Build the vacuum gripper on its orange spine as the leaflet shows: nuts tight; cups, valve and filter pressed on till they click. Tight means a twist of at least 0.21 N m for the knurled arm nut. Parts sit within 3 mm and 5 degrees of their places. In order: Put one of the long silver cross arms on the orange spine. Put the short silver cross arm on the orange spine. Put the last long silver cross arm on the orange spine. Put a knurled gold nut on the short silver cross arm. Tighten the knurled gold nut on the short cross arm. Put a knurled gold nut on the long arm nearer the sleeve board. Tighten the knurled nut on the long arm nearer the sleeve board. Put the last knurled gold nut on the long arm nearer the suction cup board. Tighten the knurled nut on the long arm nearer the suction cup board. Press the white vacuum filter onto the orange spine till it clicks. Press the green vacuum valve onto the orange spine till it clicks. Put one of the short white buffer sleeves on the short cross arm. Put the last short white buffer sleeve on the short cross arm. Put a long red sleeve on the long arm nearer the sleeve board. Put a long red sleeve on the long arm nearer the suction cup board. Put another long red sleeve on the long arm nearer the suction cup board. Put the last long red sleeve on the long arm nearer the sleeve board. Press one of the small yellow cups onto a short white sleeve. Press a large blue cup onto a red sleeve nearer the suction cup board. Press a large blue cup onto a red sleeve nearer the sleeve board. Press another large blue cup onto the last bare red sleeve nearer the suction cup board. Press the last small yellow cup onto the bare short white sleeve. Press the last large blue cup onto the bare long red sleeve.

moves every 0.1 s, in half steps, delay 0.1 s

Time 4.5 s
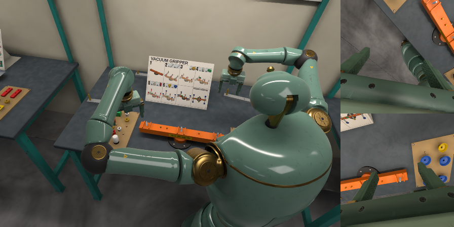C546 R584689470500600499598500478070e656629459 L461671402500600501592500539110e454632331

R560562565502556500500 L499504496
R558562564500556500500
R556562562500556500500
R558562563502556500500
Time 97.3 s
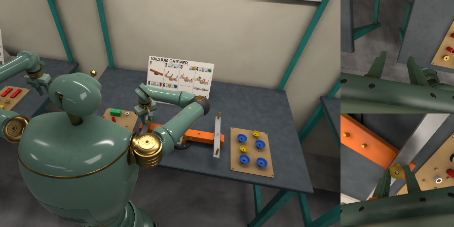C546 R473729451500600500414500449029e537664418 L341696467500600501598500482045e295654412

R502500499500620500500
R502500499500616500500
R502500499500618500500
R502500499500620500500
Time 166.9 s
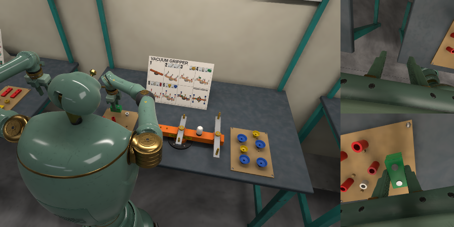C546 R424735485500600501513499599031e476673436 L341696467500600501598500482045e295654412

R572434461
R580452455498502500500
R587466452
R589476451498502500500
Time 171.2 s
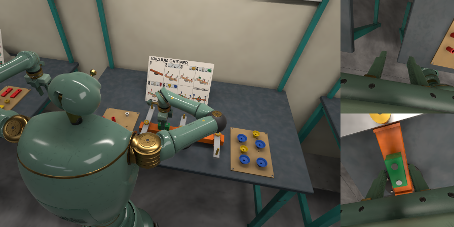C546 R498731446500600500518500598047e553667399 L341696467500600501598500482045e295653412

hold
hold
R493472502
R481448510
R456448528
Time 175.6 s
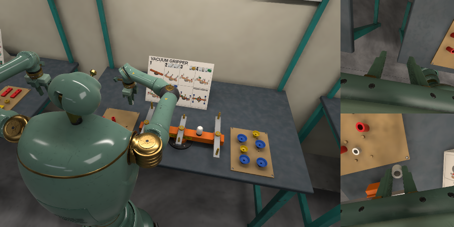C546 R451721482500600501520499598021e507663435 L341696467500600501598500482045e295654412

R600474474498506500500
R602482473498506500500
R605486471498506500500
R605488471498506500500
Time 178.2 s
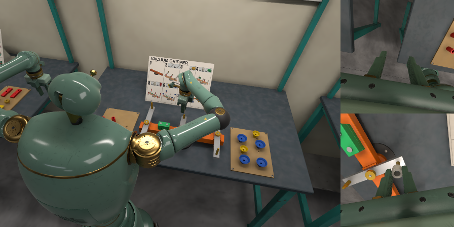C546 R525717463500600500535500594021e554660397 L341696467500600501598500482045e295654412

R509526496
R502528499
R500528500
R500524500
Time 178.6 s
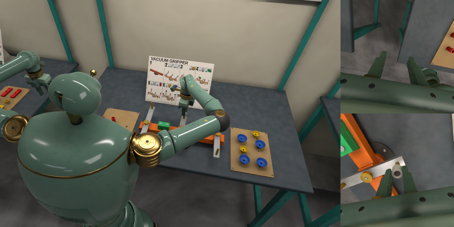C546 R526724463500600500535500594021e555662396 L341696467500600501598500482045e295654412

hold
R499504498
hold
hold
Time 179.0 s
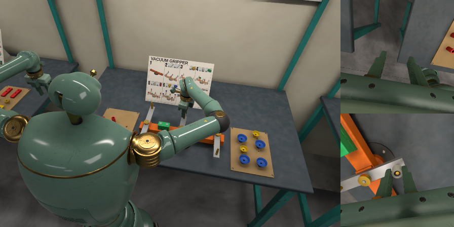C546 R526726463500600500535500594021e555664396 L341696467500600501598500482045e295654412

R500510500
R500520500
R500518500
R500510500
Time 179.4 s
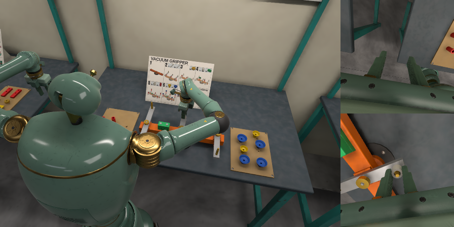C546 R526729463500600500535500594021e554665396 L341696467500600501598500482045e295654412

R500504498
hold
hold
R500500500
R500500500500500498516
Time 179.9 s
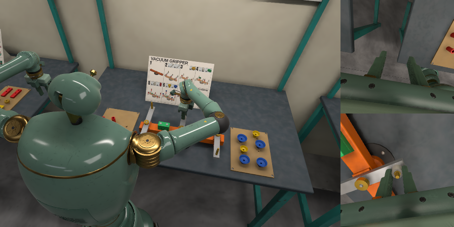C546 R527730463500600500535500594021e554666396 L341696467500600501598500482045e295654412

hold
R500500500500500500500
hold
hold
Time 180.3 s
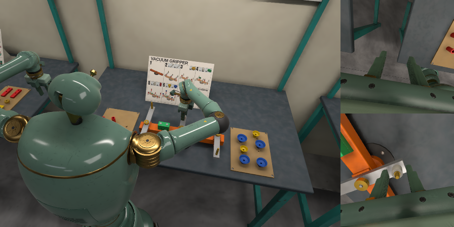C546 R527730463500600500535500594037e554666396 L341696467500600501598500482045e295654412

hold
R490474498500498500500
R478452496500496500500
R452452496500492500500
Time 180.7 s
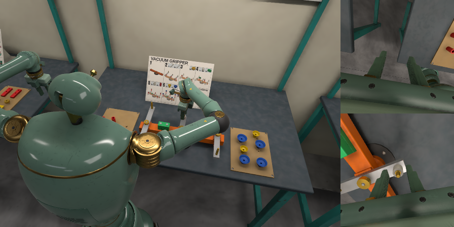C546 R525726463500600500534500594037e554665396 L341696467500600501598500482045e295654412

R423468493500488500500
R405486492500486500500
R399498492500484500500e473496542
R395504490500484500500e465498549
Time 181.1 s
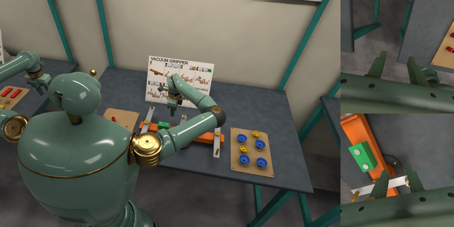C546 R508721461500600500525500597037e552662401 L341696467500600501598500482045e295654412

R395504490500484502500
R395506490500484502500
R397506490500484502500
R397504490500484500500
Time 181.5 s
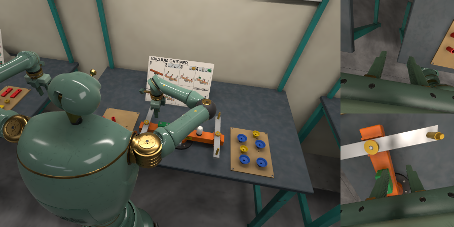C546 R485722459500600500513500599037e543663412 L341696467500600501598500482045e295653412

R395504490500482500500
R395506491500482502500
R395506491500484502500
R397504490500484500500
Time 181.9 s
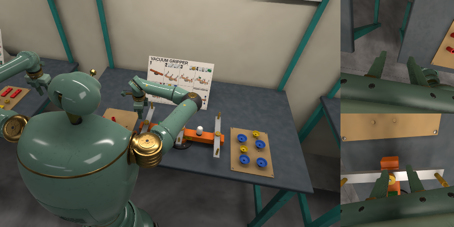C546 R462724457500600500500500600037e529664424 L341696467500600501598500482045e295653412

R397506490502484500500
R401514491501484502500
R407524491500484502500
R428548492500488502500
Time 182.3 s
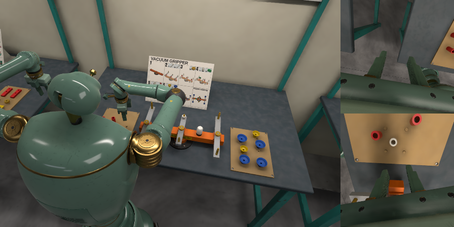C546 R440726455500600500488500599037e512666433 L341696467500600501598500482045e295653412

R453566496502494500500
R478562498502496500500
R496544499
R502524499
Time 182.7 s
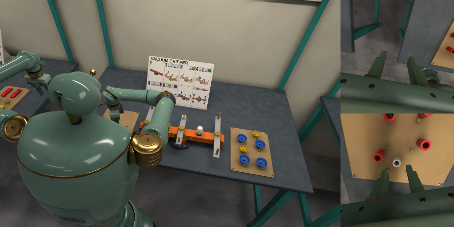C546 R431738455501600500483500599037e501673435 L341696467500600501598500482045e295653412

hold
hold
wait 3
R502500499
hold
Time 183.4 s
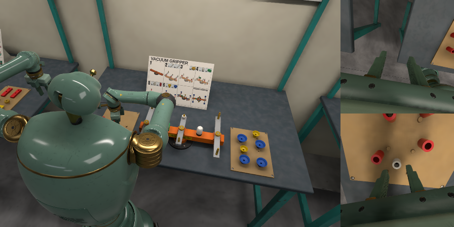C546 R432740455500600500483500599037e501675435 L341696467500600501598500482045e295653412

hold
hold
R500524498
R501550496
R500550498
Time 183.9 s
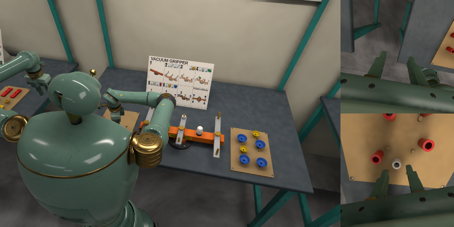C546 R432742455500600500483500599037e501677435 L341696467500600501598500482045e295653412

R500536500
R500516498
R500504498
hold
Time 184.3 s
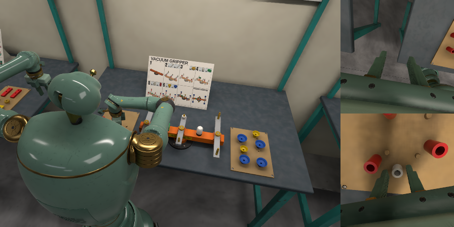C546 R432750454500600500483500599037e500682434 L341696467500600501598500482045e295653412

hold
R500498500500500500474
hold
hold
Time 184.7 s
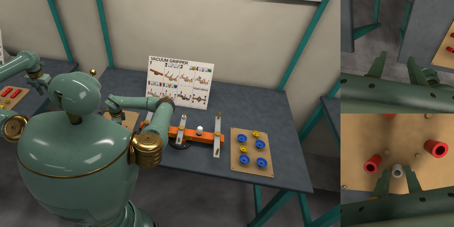C546 R432750454500600500483500599020e500682434 L341696467500600501598500482045e295653412

R500500498
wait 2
R507470498500502500500
R516442494500504500500
R537428485500506502500
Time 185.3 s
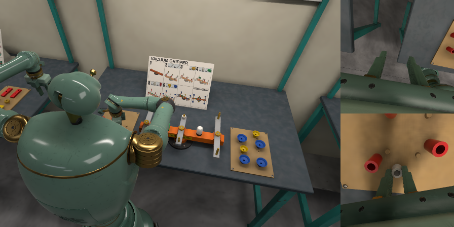C546 R433748454500600500484500599020e501680434 L341696467500600501598500482045e295653412

R560428474498510500500
R578438469498514500500
R588450465498516500500
R594460464498516500500
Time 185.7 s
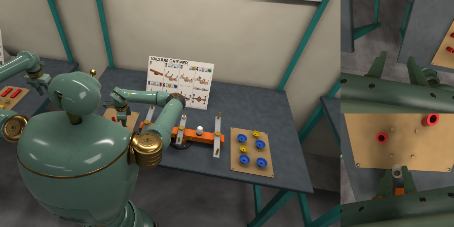C546 R444733449500600500491500600020e515672431 L341696467500600501598500482045e295653412

R596468463499516498500
R597474461498518500500
R597476459498518500500
R599476461499518498500
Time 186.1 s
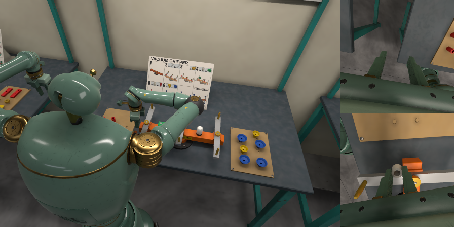C546 R464726442499600500503500600020e534668420 L341696467500600501598500482045e295653412

R599476461499518498500e577476417
R599476460498518500500e574476404
R599476461498518500500
R599478461498516500500
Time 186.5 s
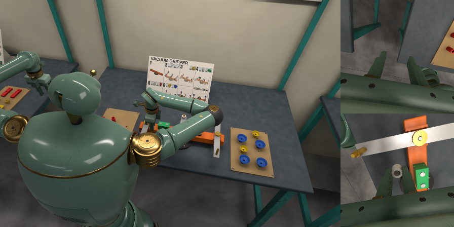C546 R486721433499600500516500599020e551663401 L341696467500600501598500482045e295654412

R597480461500516498500
R594482462500518498500
R588488465498516500500
R567498472498512500500
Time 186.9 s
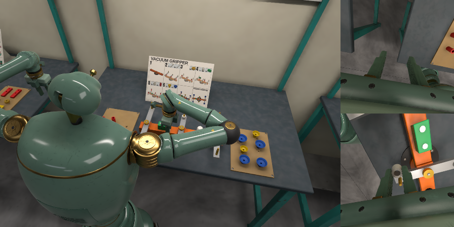C546 R506716425499600501529500596020e561661377 L341696467500600501598500482045e295653412

R544506482499508498500
R523508491
hold
hold
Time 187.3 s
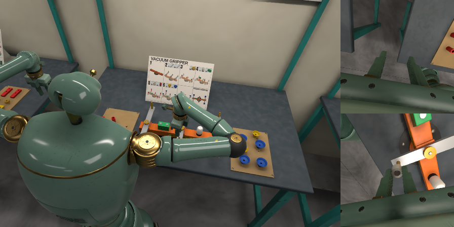C546 R517717421500600500535500594020e563662366 L341696467500600501598500482045e295653412

hold
R507510498
R513522497
R511528497
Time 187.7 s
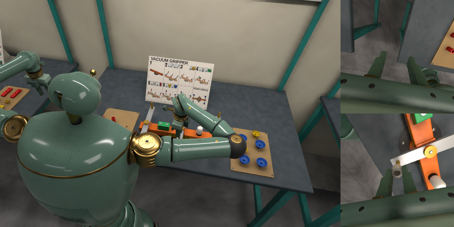C546 R518718421500600499535501594020e563662365 L341696467500600501598500482045e295653412

R504530499
R500528500
R499524498
R500512498
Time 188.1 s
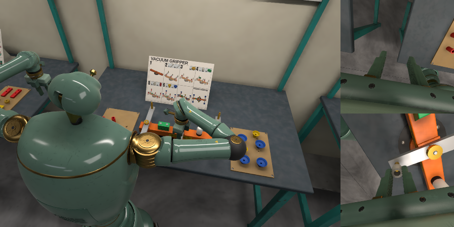C546 R519725421500600499535501594021e563664364 L341696467500600501598500482045e295653412

R500506498
hold
hold
R500510498
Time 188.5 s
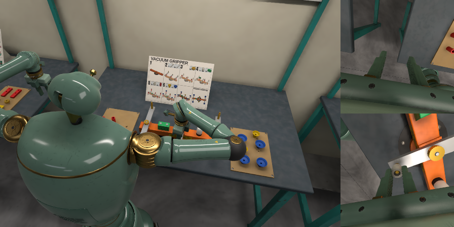C546 R519726421500600500535500594020e563664364 L341696467500600501598500482045e295653412

R500520498
R500520498
R500514498
hold
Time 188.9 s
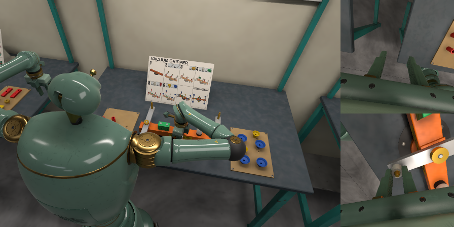C546 R518730421500600500535500594020e563665364 L341696467500600501598500482045e295653412

R502502499
hold
hold
R502502499500502500517
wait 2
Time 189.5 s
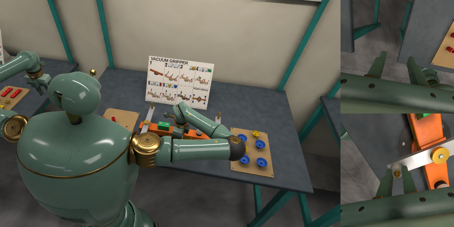C546 R518730421500600500535500594020e563665364 L341696467500600501598500482045e295653412

hold
hold
hold
hold
hold
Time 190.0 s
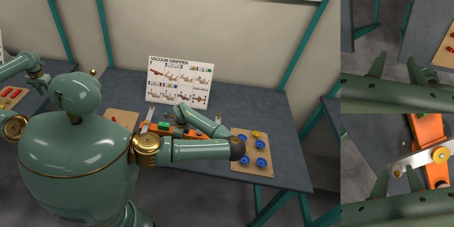C546 R519730421500600500535501594037e563665364 L341696467500600501598500482045e295653412

hold
hold
R486478507500498500500
R465458514
R437458527500496498500e489488576
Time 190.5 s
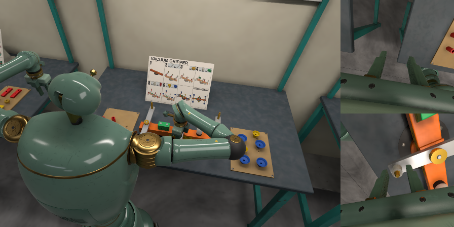C546 R517727422500600500535500594037e563665365 L341696467500600501598500482045e295653412

R414472538e479490606
R402486543500496500500e468496618
R398498544500496502500
R398504544500496502500
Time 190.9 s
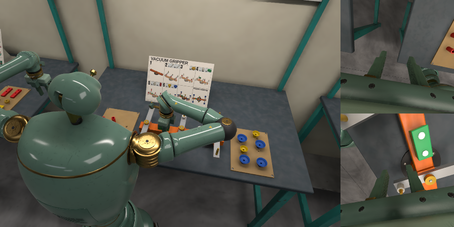C546 R498722430501600500532500595037e559663386 L341696467500600501598500482045e295654412

R398506544500496502500
R400508542501494502500
R400510542
R400508544502496500500
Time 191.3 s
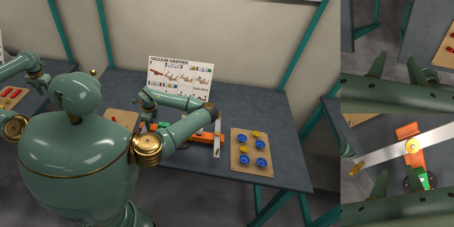C546 R477723439501600499529500596037e545665409 L341696467500600501598500482045e295654412

R398508544500494500500
R398508544
R398508544501496502500
R400508544501496502500
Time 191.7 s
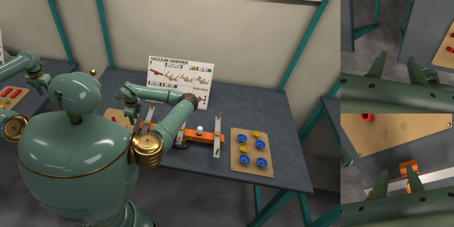C546 R454725449501600499526501597037e526667426 L341696467500600501598500482045e295654412

R402508545501494502500
R402508545
R400510544501496502500
R400514544501494502500
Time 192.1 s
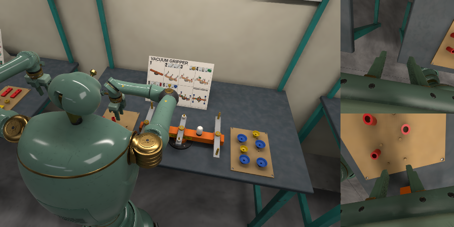C546 R433727458501600499523501597037e504669435 L341696467500600501598500482045e295654412

R400518544
R407528542504496501500
R416538536504496501500
R444540525
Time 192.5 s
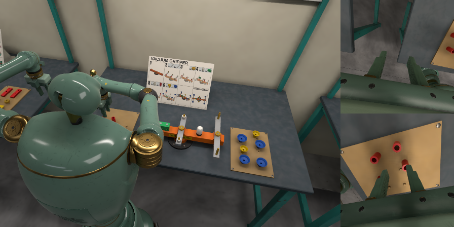C546 R412732467501600499519501598037e480670437 L341696467500600501598500482045e295654412

R473536516
R492522508
R500508502
hold
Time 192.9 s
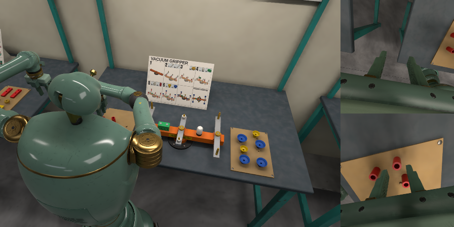C546 R406738470501600500519500598037e469674435 L341696467500600501598500482045e295654412

hold
R500524500
R500546498
R500544498500498500500
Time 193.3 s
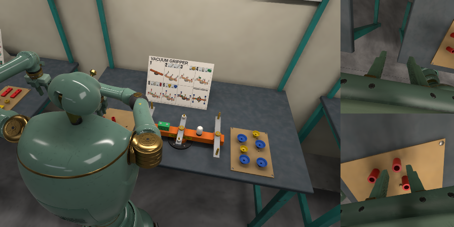C546 R406741470500600500519500598037e468676435 L341696467500600501598500482045e295654412

R500530500
R500516500
hold
hold
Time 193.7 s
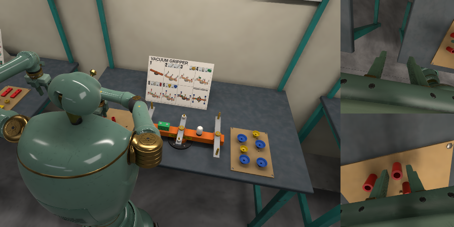C546 R406747470500600500518500598037e467680434 L341696467500600501598500482045e295654412

hold
R500498498500500500473
hold
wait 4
R506472501
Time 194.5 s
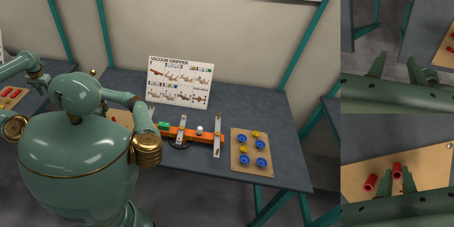C546 R406747470500600500518500598021e467680434 L341696467500600501598500482045e295654412

R514444502500502500500
R534426505500504500500
R554424508500504500500
R572430510498504501500
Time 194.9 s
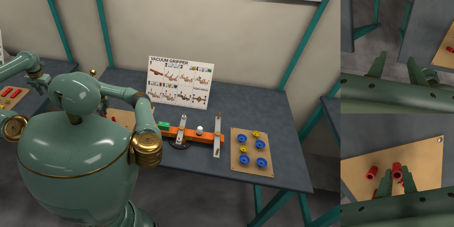C546 R409737471500600501519499598021e473674436 L341696467500600501598500482045e295654412

R581440513498506500500
R589450515498506500500
R594458514498506500500
R595462514498508500500
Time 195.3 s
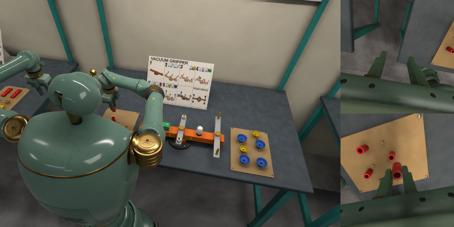C546 R426724474500600500523500597021e489666438 L341696467500600501598500482045e295654412

R597464515500508500500
R597464515500506500500
R595466514499506498500
R597466515499506498500
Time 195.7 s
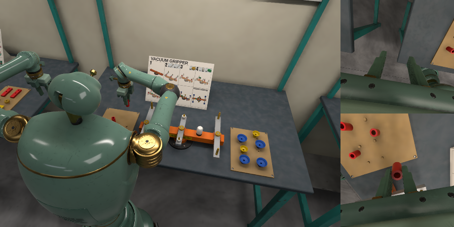C546 R447716477499600500528500596021e507661435 L341696467500600501598500482045e295654412

R597468515500506500500
R595472514500508500500
R586478512
R563490510500504498500
